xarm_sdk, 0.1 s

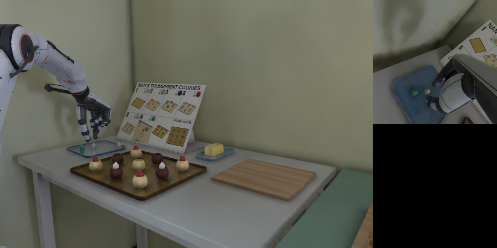R 683 442 62, -1 -1 -100, 95 32 -1, 15, tips 21 41 176, 22 93 178, 9 62 105, -14 57 93, -30 55 84. Base. Camera -85 -568 343, 81 56 -19, 57 -82 -1
arm.set_servo_cartesian([682.5, 441.9, 62.3, -179.5, 0.3, 108.6])
arm.set_gripper_position(95)
arm.move_thumb(21.4, 40.6, 176.3)
arm.move_index(21.7, 92.6, 178.4)
arm.move_middle(9.0, 61.6, 105.5)
arm.move_ring(-14.1, 57.0, 93.5)
arm.move_little(-30.4, 55.4, 84.3)
base.move(0.0, 0.0, 0.0)

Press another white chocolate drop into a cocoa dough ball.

arm.set_servo_cartesian([682.7, 443.1, 59.2, -180.1, 0.0, 108.6])
arm.set_gripper_position(97)
arm.move_thumb(21.6, 40.9, 176.3)
arm.move_index(22.0, 91.9, 178.3)
arm.move_middle(8.9, 61.6, 105.6)
arm.move_ring(-14.1, 56.9, 93.4)
arm.move_little(-30.1, 55.5, 84.4)
base.move(0.1, 0.1, 0.0)
